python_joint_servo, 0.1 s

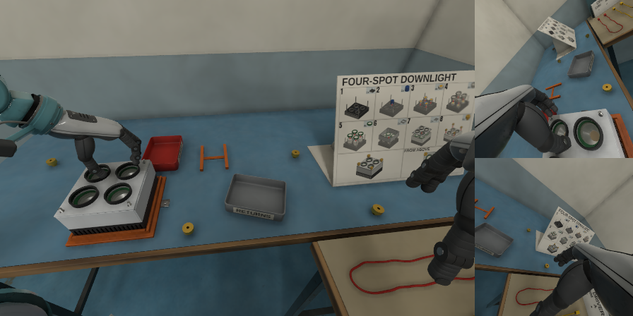R joints 119 28 -62 133 86 -115 99, 399 -93 250, 0 0 -100, 100 0 0, 96, tips 15 -12 123, 21 106 124, 4 106 125. L joints 90 120 -66 134 107 -56 -6, 356 411 145, 0 0 -100, -93 37 0, 52, tips 15 -13 125, 21 -80 126, 4 -80 126. Torso joints 178. Base. Camera 201 39 438, 67 35 -66, 46 -89 0
right.servo_j([2.081, 0.494, -1.083, 2.322, 1.508, -2.014, 1.729])
right.gripper.move(0.096)
right.move_thumb(0.015, -0.012, 0.123)
right.move_index(0.021, 0.106, 0.124)
right.move_middle(0.004, 0.106, 0.125)
left.servo_j([1.568, 2.089, -1.144, 2.344, 1.865, -0.982, -0.108])
left.gripper.move(0.052)
left.move_thumb(0.015, -0.013, 0.125)
left.move_index(0.021, -0.080, 0.126)
left.move_middle(0.004, -0.080, 0.126)
torso.move(0.178)
base.move(0.000, 0.000, 0.000)

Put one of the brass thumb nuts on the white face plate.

left.servo_j([1.563, 1.966, -1.091, 2.314, 1.915, -1.037, -0.186])
left.gripper.move(0.048)
left.move_thumb(0.015, -0.016, 0.125)
left.move_index(0.021, -0.077, 0.126)
left.move_middle(0.004, -0.078, 0.126)
